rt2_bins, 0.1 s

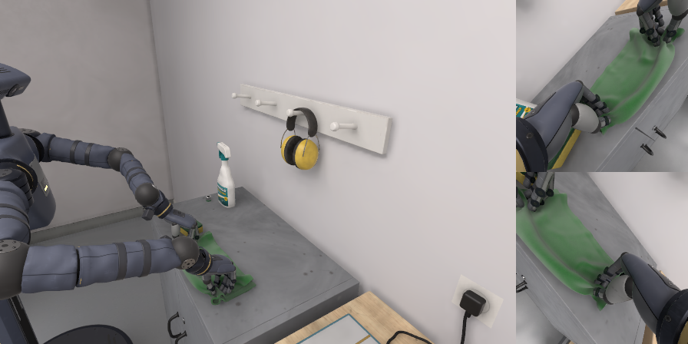R 505 -489 20, 2 0 -100, 93 37 2, 4, tips 15 32 126, 22 51 126, 4 52 126, -13 47 121, -28 49 109. L 491 -269 20, 0 -10 -100, -93 38 -4, 4, tips 16 -32 125, 21 -50 126, 4 -52 126, -13 -48 122, -27 -49 110. Camera 278 -1098 645, 47 79 -39, 86 -51 0

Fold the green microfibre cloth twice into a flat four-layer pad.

0 128 128 128 128 128 128 255 128 128 128 128 128 128 128 128 128 128 128 128 128 128 128 128 128 128 128 128 128 255 128 128 128 128 128 128 128 128 128 128 128 128 128 128 128
